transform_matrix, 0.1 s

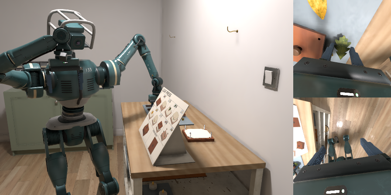R 397 -125 334, 0 0 -100, 0 -100 0, 110. L 98 533 53, 0 0 -100, -28 -96 0, 49. Base. Camera 1360 -336 516, -83 51 -23, 53 85 0
right matrix: 1.000 0.000 0.000 0.397 0.000 -1.000 0.000 -0.125 0.000 0.000 -1.000 0.334; gripper: 0.110
left matrix: 0.961 -0.278 0.000 0.098 -0.278 -0.961 0.000 0.533 0.000 0.000 -1.000 0.053; gripper: 0.049
base: 0.000 0.000 0.000

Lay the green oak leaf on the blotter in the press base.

left matrix: 0.994 -0.108 0.000 0.147 -0.108 -0.994 0.001 0.548 0.000 -0.001 -1.000 0.069; gripper: 0.046
